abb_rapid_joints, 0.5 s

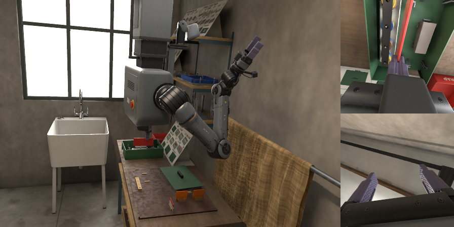R joints 42 7 -21 136 49 -5 -39, 395 -308 962, 26 -46 85, 53 80 27, 94. L joints 11 18 57 69 39 -91 74, 249 695 146, 0 -1 -100, 14 99 -1, 3. Torso joints 666. Base. Camera -411 -1240 914, 39 89 -25, 92 -38 8
T_ROB_R: MoveAbsJ [41.8,7.2,-21.3,135.6,49.1,-5.3,-39.3], vmax, fine, tool0;
T_ROB_R: g_MoveTo 94.0;
T_ROB_L: MoveAbsJ [10.7,18.1,57.1,69.4,39.1,-91.2,73.7], vmax, fine, tool0;
T_ROB_L: g_MoveTo 3.1;
Set_torso [665.6];
Set_base [0.0,0.0,0.0];

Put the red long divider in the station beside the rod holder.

T_ROB_L: MoveAbsJ [14.2,20.7,61.0,61.0,37.5,-84.9,74.8], vmax, fine, tool0;
T_ROB_L: g_MoveTo 0.0;
Set_base [-0.1,0.0,0.0];
